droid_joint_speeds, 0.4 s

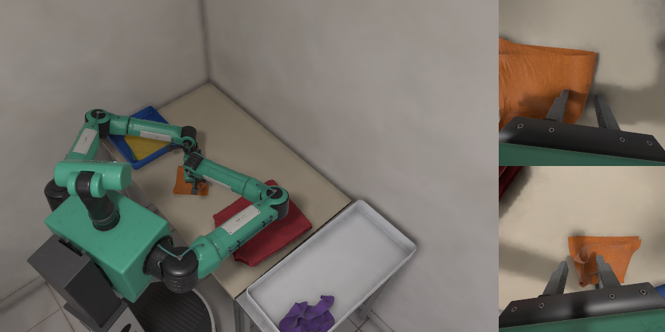R joints 83 18 -97 107 -112 76 -128, 521 41 78, 21 14 -97, -64 77 -3, 49. L joints 82 33 -100 90 -95 75 -5, 611 155 13, -3 -2 -100, 89 45 -4, 45. Torso joints 635. Base. Camera -252 -698 1543, 52 33 -79, 53 -85 0

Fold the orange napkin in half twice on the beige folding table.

[-0.03, -0.04, -0.02, -0.07, -0.02, -0.02, -0.01, 0.55, 0.00, 0.00, 0.00, 0.00, 0.00, 0.00, 0.00, 0.59, 0.000, 0.000, 0.000, 0.000]
